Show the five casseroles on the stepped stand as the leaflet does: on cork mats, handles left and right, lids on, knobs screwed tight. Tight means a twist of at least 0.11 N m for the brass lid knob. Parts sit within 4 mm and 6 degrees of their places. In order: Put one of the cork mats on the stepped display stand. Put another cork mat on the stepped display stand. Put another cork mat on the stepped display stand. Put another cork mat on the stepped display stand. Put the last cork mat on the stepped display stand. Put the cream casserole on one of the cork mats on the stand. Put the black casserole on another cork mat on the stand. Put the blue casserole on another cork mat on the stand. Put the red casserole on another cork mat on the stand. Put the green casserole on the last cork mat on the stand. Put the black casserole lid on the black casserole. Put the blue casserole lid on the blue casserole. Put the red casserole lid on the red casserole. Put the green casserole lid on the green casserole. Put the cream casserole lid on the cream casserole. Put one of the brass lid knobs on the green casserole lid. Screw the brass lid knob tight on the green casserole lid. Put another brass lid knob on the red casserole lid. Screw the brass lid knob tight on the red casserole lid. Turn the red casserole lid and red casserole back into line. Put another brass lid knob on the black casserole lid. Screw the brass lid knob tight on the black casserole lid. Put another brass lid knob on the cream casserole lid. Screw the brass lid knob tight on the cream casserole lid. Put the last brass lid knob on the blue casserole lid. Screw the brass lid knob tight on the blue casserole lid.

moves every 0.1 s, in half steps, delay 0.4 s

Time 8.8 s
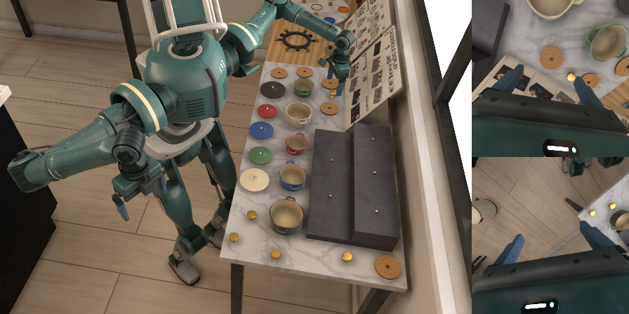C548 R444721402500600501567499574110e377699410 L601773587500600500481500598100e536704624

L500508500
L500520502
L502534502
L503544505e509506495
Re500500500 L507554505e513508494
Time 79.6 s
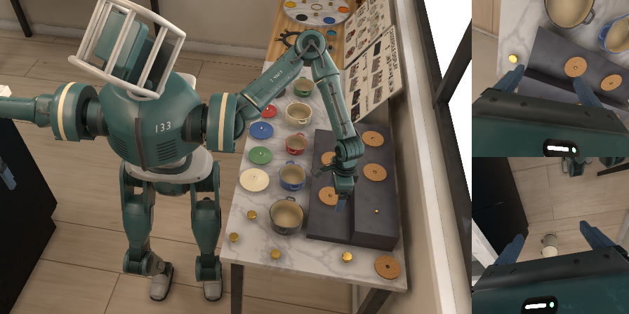C548 R340721415501600500600499492110e305700472 L580764440502600500497500600098e552668499

L527508440502468490500
L527508438502468490500
L525508437504468489500
L526516442504468489500
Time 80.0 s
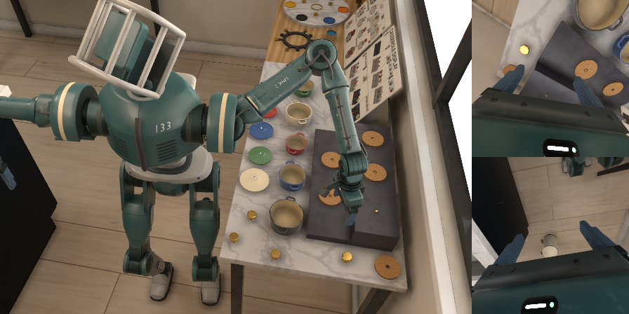C548 R340721415501600500600499492110e305700472 L585765428509600502478500597098e558668488

L531528448504470489500
L536542457506470491500
L538552466506470491500
L537556476506472491500
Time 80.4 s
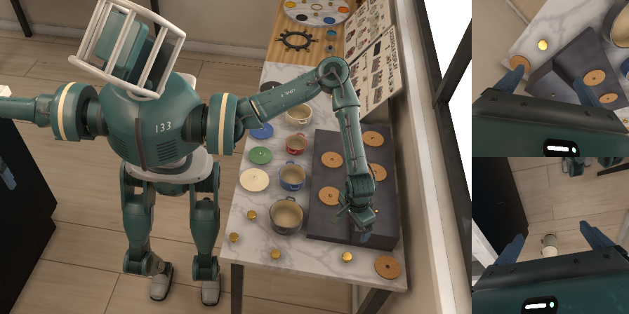C548 R340721415501600500600499492110e305700472 L591767415516598508455500589098e565673475

L533552483506476491500
L524544488505480493500
L515534492505486497500
L511522496502492498500
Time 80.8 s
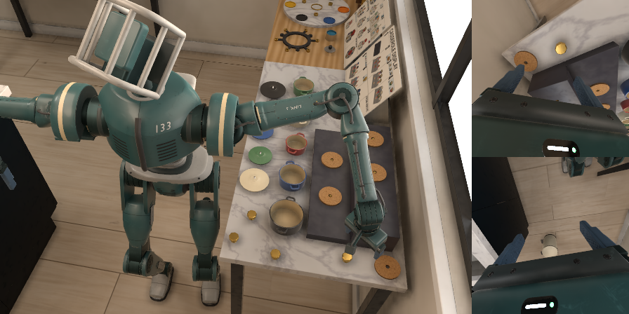C548 R340721415501600500600499492110e305700472 L599777406520597517435500576098e571684462

L507510497500496498500
hold
L500500498
hold
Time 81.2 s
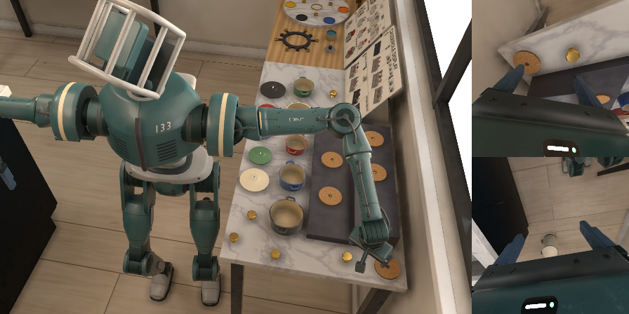C548 R340721415501600500600499492110e305700472 L604786404520595523425500566098e574695454

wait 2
L506506499500502500496
L512512500500504500500
L518522499500506500500
L525528498500508500500
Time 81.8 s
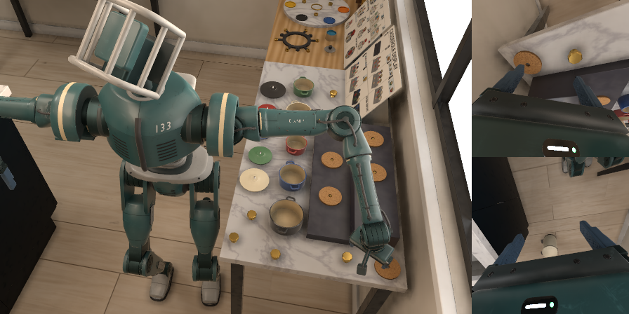C548 R340721415501600500600499492110e305700472 L604786404521595523425500566098e574697454

L529532499500510500500
L533534499500510500500
L538532500500508498500
L540528501500508498500
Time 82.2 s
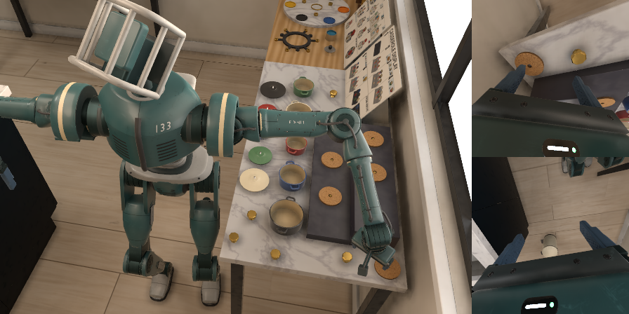C548 R340721415501600500600499492110e305700472 L607789404521595523426500568094e574698453

L540518503500506500500
L540512503498504500500
L536508502498504500500
L530506501
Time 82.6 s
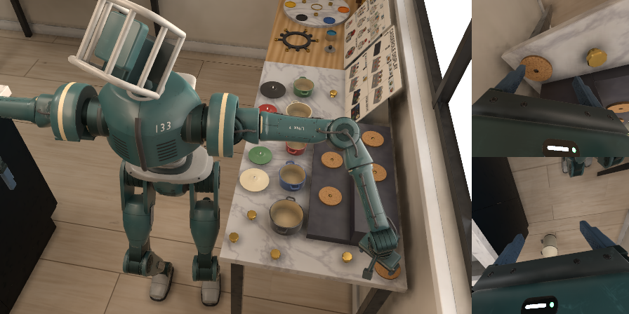C548 R340721415501600500600499492110e305700472 L614796403523595522431500572094e574704450

L520504499
L510502502
L504500501
hold
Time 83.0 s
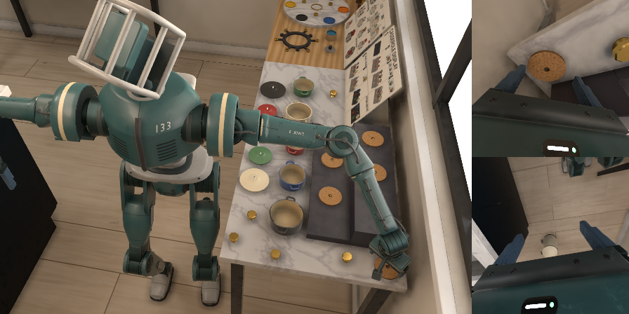C548 R340721415501600500600499492110e305700472 L622800404524595520434500575094e573709447

hold
hold
L500506500
L502512500
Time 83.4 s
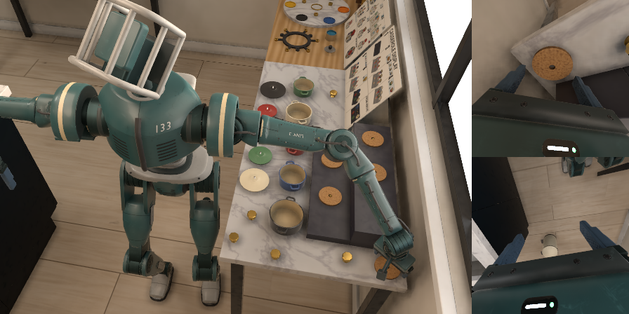C548 R340721415501600500600499492110e305700472 L625800404524595520434501575094e573711447

L500518500
L498520500
L498516500
L500508500
hold
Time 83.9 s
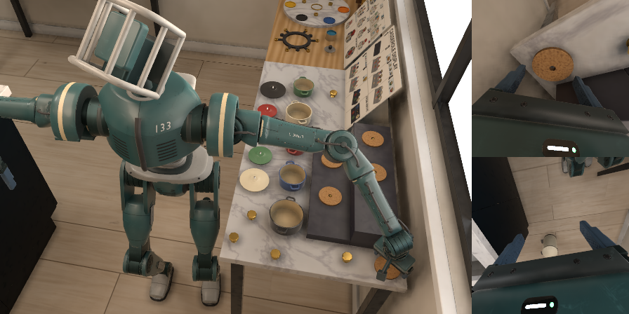C548 R340721415501600500600499492110e305700472 L626801404524595520434501575094e573712446

hold
hold
L500500500500500500497
hold
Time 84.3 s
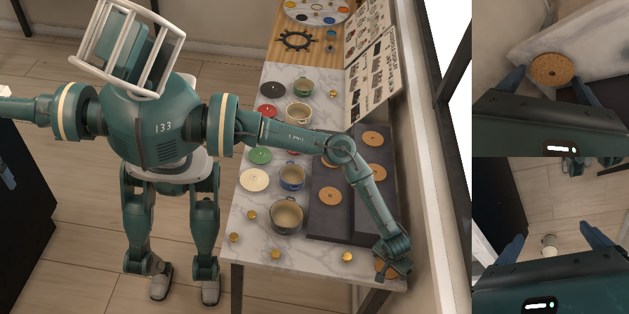C548 R340721415501600500600499492110e305700472 L625805404524595520434501575094e573714445

L500500500500500500497
hold
L500500500500500500497
hold
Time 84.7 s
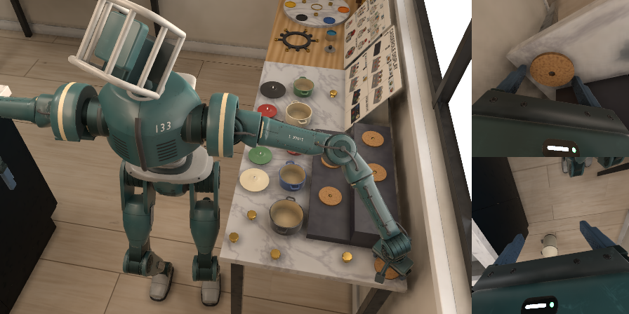C548 R340721415501600500600499492110e305700472 L625805404524595520434501575091e573714445

L500500500500500500497
hold
L500500500500500500497
hold
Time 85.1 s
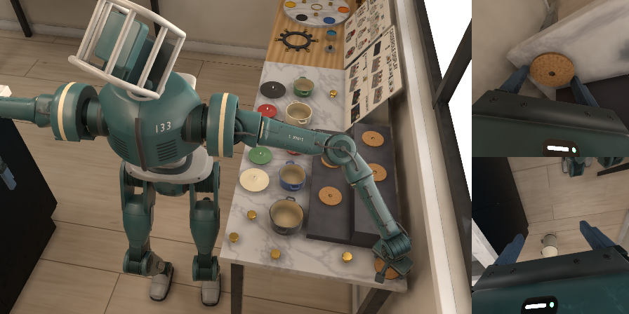C548 R340721415501600500600499492110e305700472 L625805404524595520434501575085e573714445

L500500500500500500497
hold
L498500500500500500497
hold
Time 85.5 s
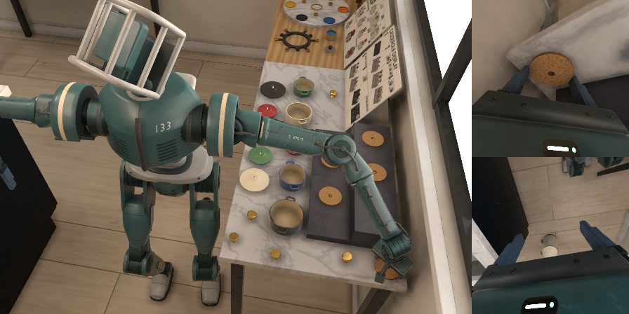C548 R340721415501600500600499492110e305700472 L625805404524595520434501575078e573714445

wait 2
L500488500
L494474499
L480466497
L464464496
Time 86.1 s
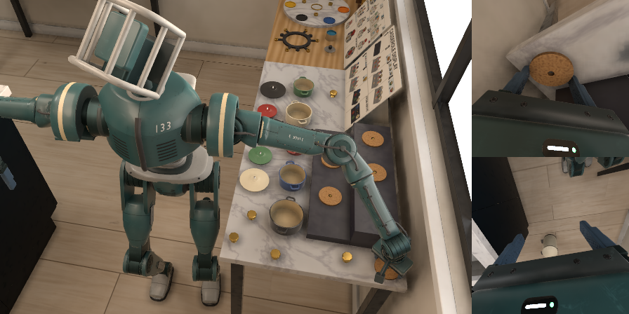C548 R340721415501600500600499492110e305700472 L625805404524595520434501575077e573714445

L447466499
L439470502500502500500
L449460501500506500500
L463446502502510500500
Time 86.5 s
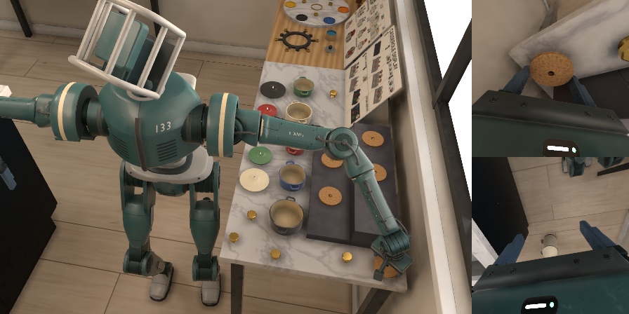C548 R340721415501600500600499492110e305700472 L622799403524595520434501575077e573710447

L479436503502512502500
L489434504500514502500e495460530
Re500500500 L491430505500516502500
L490432509500516500500
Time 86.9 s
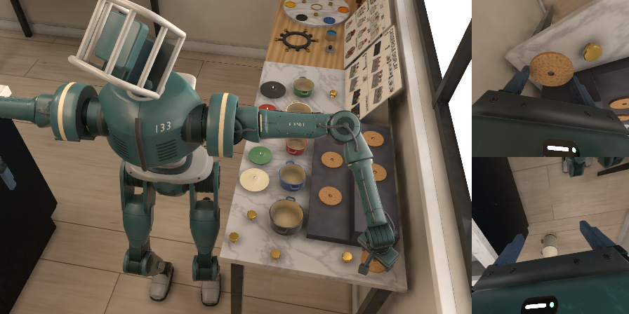C548 R340721415501600501600500492110e305700472 L611790404526595519437501578077e574699452

L500444526500520500500
L510458546500524500500
L517470558500526500500
L520480562500528500500
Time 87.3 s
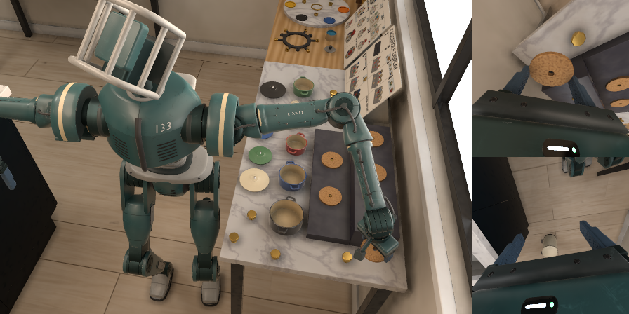C548 R340721415501600500600499492110e305701472 L608775404527595516446501584077e573689458

L523484565502528502500
L525486567502526502500
L523486569500526500500
L523486569500526500500
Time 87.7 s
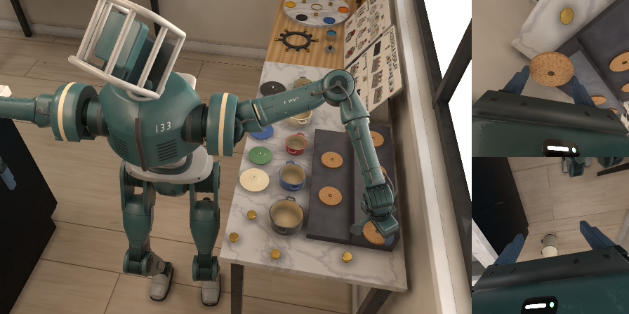C548 R340721415501600500600499492110e305700472 L610767415530595511463501593077e569678467

L521486565500526500500
L521492558500524500500
L513508541500516500500
L507522521502508500500
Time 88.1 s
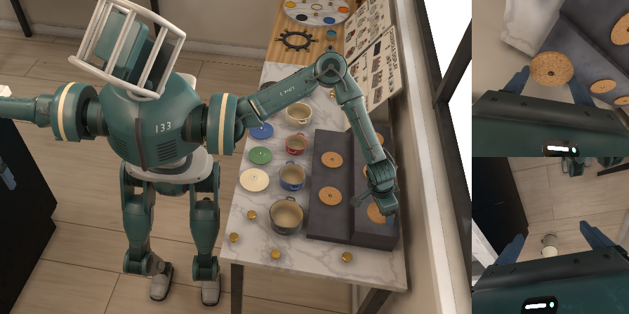C548 R340721415501600501600499492110e305700472 L615764429531595505482501598077e564671478

L501522508502504500500
L500512502
L500504500
hold
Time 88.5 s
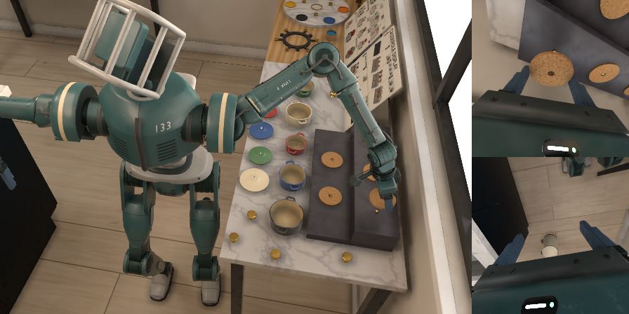C548 R340721416501600500600499492110e305700472 L618764440531595500497501600077e559670487

hold
L500512500
L500526498
L499540496
L499546494
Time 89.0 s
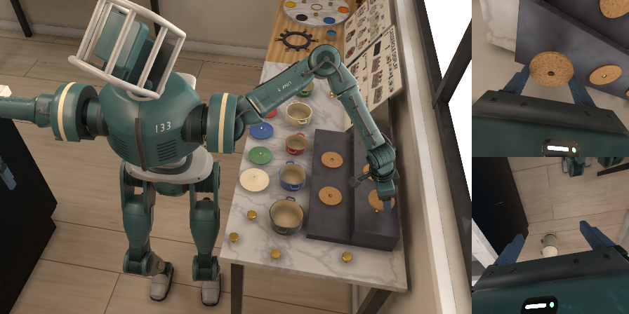C548 R340721415501600500600499492110e305700472 L618766440531595500498500600077e560671487

L501546496
L500538498
L500526500
L500514498
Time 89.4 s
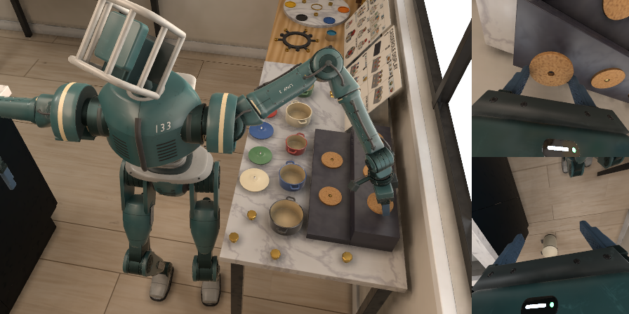C548 R340721415501600500600499492110e305700472 L618771440531595500498500600077e562673485

hold
hold
L500500500
hold
